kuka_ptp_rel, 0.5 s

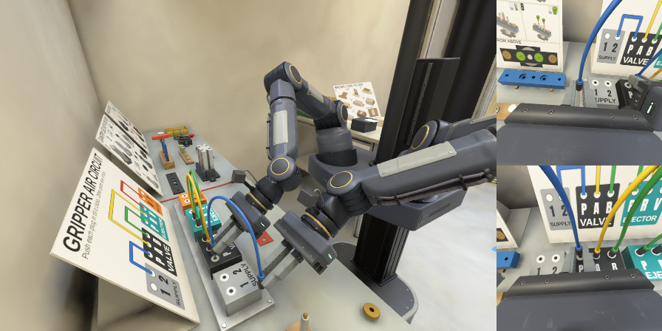R joints -23 69 15 74 71 -46 105, 671 92 90, 80 0 -59, 1 -100 1, 12. L joints 40 51 47 110 32 -43 103, 626 232 110, 85 1 -52, 1 -100 -1, 12. Torso joints 495. Base. Camera 772 477 468, -40 -81 -42, -89 45 -4

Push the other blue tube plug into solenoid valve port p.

R: PTP_REL {A1 0.15, A2 0.38, A3 -0.13, A4 -0.14, A5 -0.40, A6 0.16, A7 0.34}
R: GRIP(0.5)
L: PTP_REL {A1 0.18, A2 0.33, A3 0.13, A4 -0.14, A5 -0.53, A6 0.17, A7 0.20}
L: GRIP(0.0)
